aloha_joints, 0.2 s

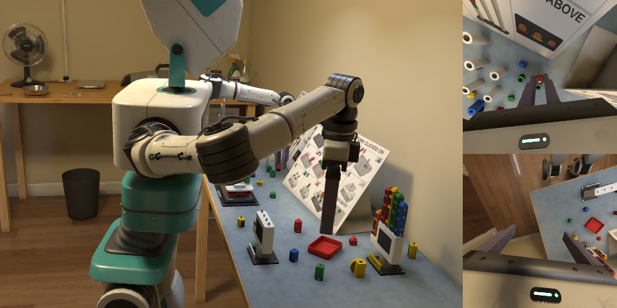R joints 119 55 -97 102 -71 102 -121, 430 -281 1117, 0 0 -100, 19 98 0, 128. L joints 82 82 -92 72 -88 80 37, 400 616 897, 0 0 -100, 73 -68 0, 21. Torso joints 390. Base. Camera 242 -1217 1553, -2 95 -32, 100 4 5
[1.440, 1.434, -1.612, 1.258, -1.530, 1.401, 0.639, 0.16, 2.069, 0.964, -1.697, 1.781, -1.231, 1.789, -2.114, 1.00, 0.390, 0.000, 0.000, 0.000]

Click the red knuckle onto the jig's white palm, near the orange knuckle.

[1.513, 1.467, -1.546, 1.341, -1.565, 1.536, 0.639, 0.00, 2.070, 0.965, -1.697, 1.781, -1.231, 1.789, -2.114, 1.00, 0.390, 0.000, 0.000, 0.000]
